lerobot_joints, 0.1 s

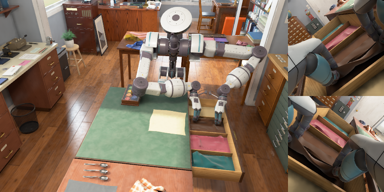R joints 106 6 -103 117 21 -103 106, 556 213 731, 22 -1 -98, 97 7 22, 0, tips 19 51 152, 25 70 154, 6 68 154. L joints 94 90 -94 134 10 -38 77, 563 374 723, 22 -1 -97, -96 14 -22, 0, tips 19 -52 151, 25 -70 154, 5 -68 154. Torso joints 325. Base. Camera 1984 13 1849, -83 -12 -55, -14 99 0
{"right_j1.pos": 106.3, "right_j2.pos": 6.1, "right_j3.pos": -103.5, "right_j4.pos": 117.1, "right_j5.pos": 20.6, "right_j6.pos": -102.8, "right_j7.pos": 105.9, "right_grip.pos": 0, "right_thumb_x.pos": 19.3, "right_thumb_y.pos": 51.4, "right_thumb_z.pos": 151.6, "right_index_x.pos": 25.0, "right_index_y.pos": 69.9, "right_index_z.pos": 153.9, "right_middle_x.pos": 5.9, "right_middle_y.pos": 68.0, "right_middle_z.pos": 153.6, "left_j1.pos": 93.6, "left_j2.pos": 90.1, "left_j3.pos": -94.0, "left_j4.pos": 133.5, "left_j5.pos": 9.6, "left_j6.pos": -38.5, "left_j7.pos": 76.7, "left_grip.pos": 0, "left_thumb_x.pos": 18.7, "left_thumb_y.pos": -52.0, "left_thumb_z.pos": 151.3, "left_index_x.pos": 25.2, "left_index_y.pos": -70.5, "left_index_z.pos": 154.0, "left_middle_x.pos": 5.1, "left_middle_y.pos": -68.2, "left_middle_z.pos": 153.7, "t1.pos": 324.6, "forward.pos": 0.0, "left.pos": 0.0, "turn_left.pos": 0.0}

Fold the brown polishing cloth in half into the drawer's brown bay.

{"right_j1.pos": 106.3, "right_j2.pos": 6.1, "right_j3.pos": -103.5, "right_j4.pos": 117.1, "right_j5.pos": 20.6, "right_j6.pos": -102.8, "right_j7.pos": 105.9, "right_grip.pos": 0, "right_thumb_x.pos": 26.2, "right_thumb_y.pos": 84.3, "right_thumb_z.pos": 135.5, "right_index_x.pos": 28.6, "right_index_y.pos": 46.5, "right_index_z.pos": 143.9, "right_middle_x.pos": 7.0, "right_middle_y.pos": 57.7, "right_middle_z.pos": 148.7, "left_j1.pos": 93.6, "left_j2.pos": 90.1, "left_j3.pos": -93.9, "left_j4.pos": 133.5, "left_j5.pos": 9.7, "left_j6.pos": -38.5, "left_j7.pos": 76.7, "left_grip.pos": 0, "left_thumb_x.pos": 23.7, "left_thumb_y.pos": -66.5, "left_thumb_z.pos": 144.3, "left_index_x.pos": 29.2, "left_index_y.pos": -58.5, "left_index_z.pos": 148.6, "left_middle_x.pos": 6.0, "left_middle_y.pos": -66.2, "left_middle_z.pos": 151.3, "t1.pos": 324.6, "forward.pos": 0.0, "left.pos": 0.1, "turn_left.pos": 0.0}
